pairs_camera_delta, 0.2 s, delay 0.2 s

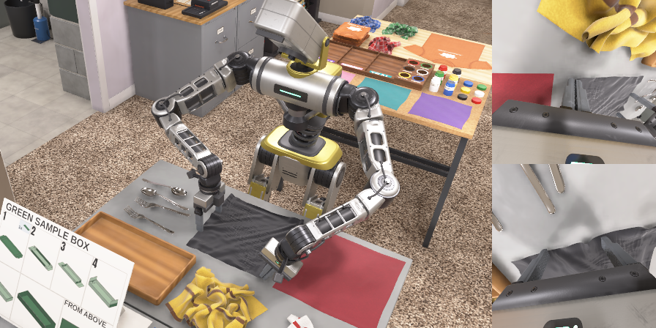R -118 175 1638, -5 80 59, 51 -49 71, 99. L 56 316 1447, -40 58 71, -76 -65 10, 2. Base. Camera 1952, 5 -80 -59

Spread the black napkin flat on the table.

R: position x=-10 y=-3 z=+6 rotation rx=+0.0 ry=+0.4 rz=+0.3 grip=+4 | L: position x=+0 y=+0 z=+0 grip=-2 | base forward=+0 left=+0 turn_left=+0.0
